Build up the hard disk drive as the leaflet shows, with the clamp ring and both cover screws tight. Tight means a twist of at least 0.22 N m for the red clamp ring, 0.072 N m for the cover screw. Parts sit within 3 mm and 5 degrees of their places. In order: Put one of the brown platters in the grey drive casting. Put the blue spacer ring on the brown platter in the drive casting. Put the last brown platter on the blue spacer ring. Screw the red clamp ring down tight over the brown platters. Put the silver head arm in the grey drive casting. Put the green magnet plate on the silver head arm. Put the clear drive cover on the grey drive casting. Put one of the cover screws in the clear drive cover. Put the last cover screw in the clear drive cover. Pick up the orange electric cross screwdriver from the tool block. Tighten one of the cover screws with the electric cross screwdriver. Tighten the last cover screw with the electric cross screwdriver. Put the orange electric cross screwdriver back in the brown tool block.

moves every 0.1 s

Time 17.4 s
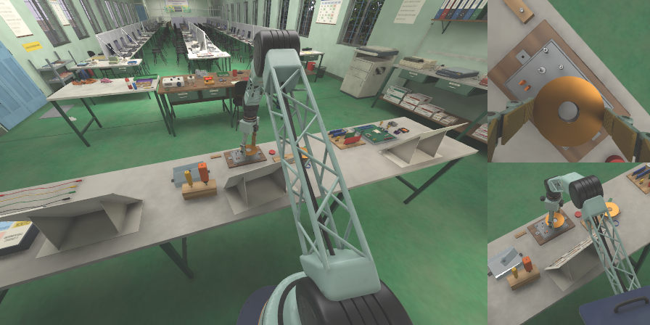C543 R506684486498600502555500584127e520525398

R500504498
R500505499
R500506500
R500506500
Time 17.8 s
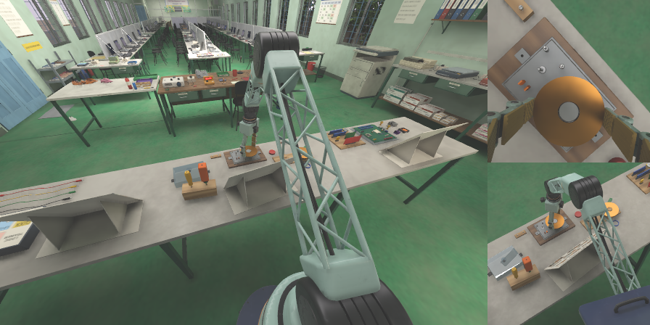C543 R506687486498600502555500584127e520526398

R500506500
R500506500
R500506500
R500506500
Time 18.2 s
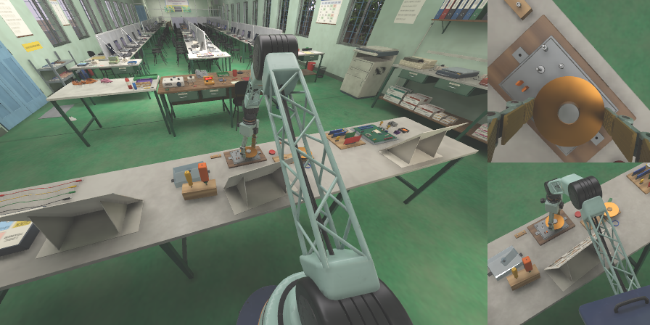C543 R506689486498600502555500584127e520527399

R500506499
R500506499
R500504499
hold
